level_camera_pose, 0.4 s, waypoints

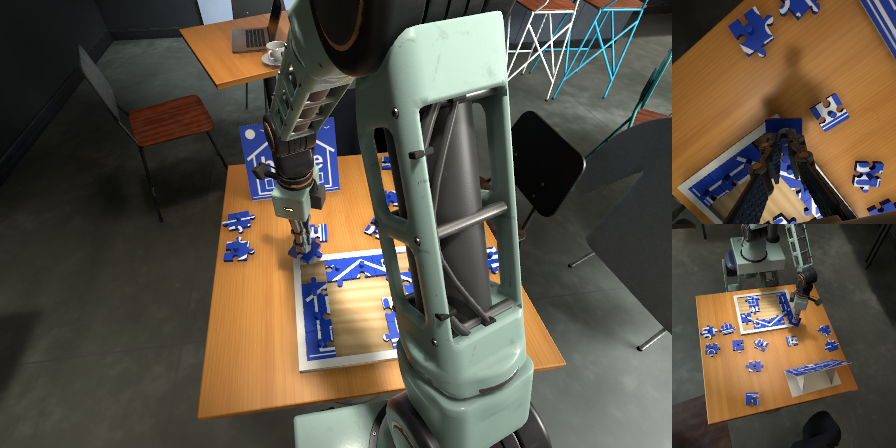R -72 575 446, 0 100 0, 24 0 97, 11. Base. Camera 662, 0 76 65, 100 0 0
R482644362500600500524500597011 B500500500

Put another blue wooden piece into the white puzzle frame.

R486645353500600500470500595000
